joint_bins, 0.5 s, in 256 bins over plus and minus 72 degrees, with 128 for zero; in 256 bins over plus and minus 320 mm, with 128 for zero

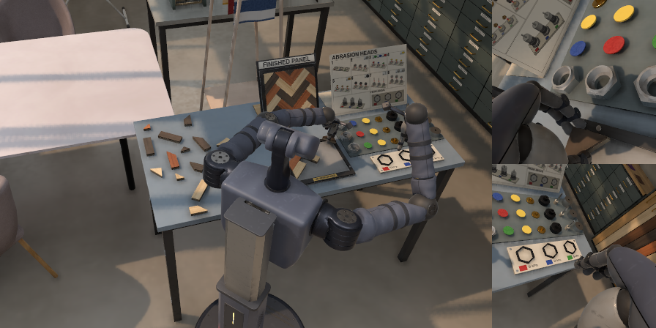R joints 77 36 -30 98 51 -115 32, 572 -254 361, 0 0 -100, 100 0 0, 96, tips 15 -12 123, 21 106 124, 4 106 125, -13 107 122, -28 104 102. L joints 84 4 -105 37 71 -48 51, 769 74 48, 0 -1 -100, -100 -7 0, 24, tips 15 -25 124, 24 -64 125, 7 -66 125, -10 -42 56, -22 -42 51. Torso joints 702. Base. Camera -859 -386 1530, 61 34 -72, 52 -85 5

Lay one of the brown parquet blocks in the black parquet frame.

128 128 128 128 128 128 128 255 128 128 128 128 128 128 128 128 128 128 128 128 128 128 128 125 126 129 124 128 131 123 25 128 128 128 128 128 128 128 128 128 128 128 128 128 128 128 128 128 128 128
